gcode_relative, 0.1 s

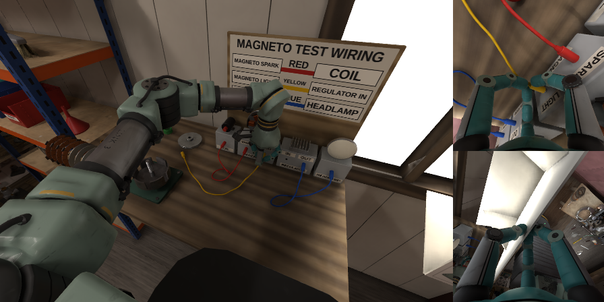R 389 -524 322, 0 0 -100, -100 2 0, 0, tips 0 -11 146, 4 2 146, -5 2 145. L 582 99 44, 5 0 -100, 51 86 3, 7, tips 0 13 134, 8 -5 130, -9 -9 134. Base. Head 23 42. Camera 103 30 507, 69 29 -67, 38 -92 0

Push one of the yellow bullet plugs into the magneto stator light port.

T1 G91 G1 X-0.4 Y-0.1 Z0.1 A0.0 B0.0 C0.0 S33.8
T2 G91 G1 X2.0 Y-0.5 Z-0.7 A0.0 B0.0 C0.0 S0.0
T2 M100 (index) -0.3 1.2 0.0
